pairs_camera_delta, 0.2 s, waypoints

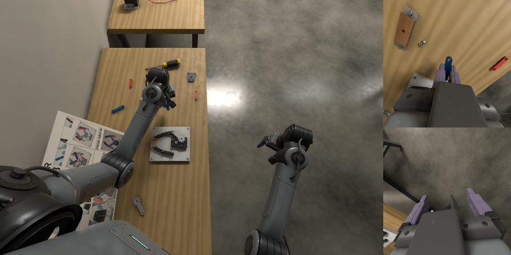R 348 102 778, 0 34 94, 85 50 -18, 94. L -125 -118 863, 0 33 94, 93 -35 12, 14. Base. Camera 835, 0 -34 -94

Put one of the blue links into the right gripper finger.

R: position x=+0 y=+0 z=-1 | L: position x=+10 y=+103 z=-37 rotation rx=-0.5 ry=-7.5 rz=-20.4 grip=-7 | base forward=+0 left=-1 turn_left=+0.0
